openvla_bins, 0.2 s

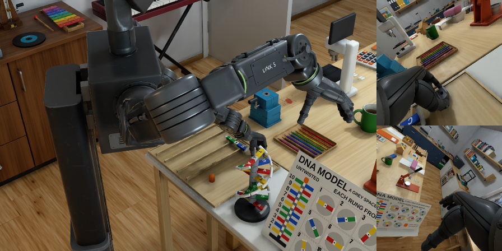R 295 -19 1139, 3 81 58, 98 -13 13, 81, tips 13 -10 103, 18 89 104, 3 89 105, -11 90 102, -24 88 86. L 267 111 1954, 18 90 40, -81 37 -46, 16, tips 12 -19 105, 13 -59 106, 5 -36 62, -8 -33 55, -18 -32 50. Base. Camera 1266, -4 -81 -58

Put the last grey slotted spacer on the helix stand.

128 128 128 128 128 128 255 128 128 128 128 128 128 128 128 128 128 128 128 128 128 128 129 129 129 128 128 128 0 128 126 128 128 131 128 128 128 128 128 128 128 128 128 128 128 128 128
